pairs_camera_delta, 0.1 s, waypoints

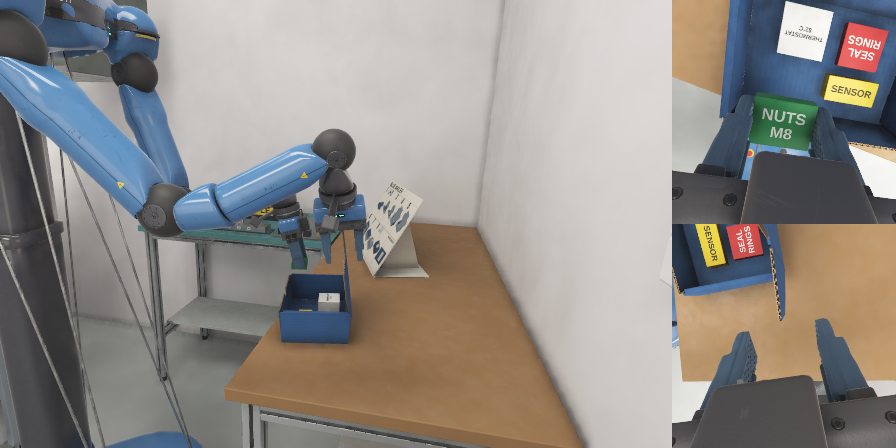R 16 60 816, 9 83 56, 100 -8 -3, 52. L -94 95 1074, 22 94 25, 1 25 -97, 49. Base. Camera 507, 3 -97 -25

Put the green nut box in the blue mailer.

R: position x=+0 y=-2 z=+10 rotation rx=+2.8 ry=-0.6 rz=+0.8 grip=+3 | L: position x=-4 y=+8 z=-5 rotation rx=+0.0 ry=+0.4 rz=+0.9 grip=-5 | base forward=+0 left=+0 turn_left=+0.0
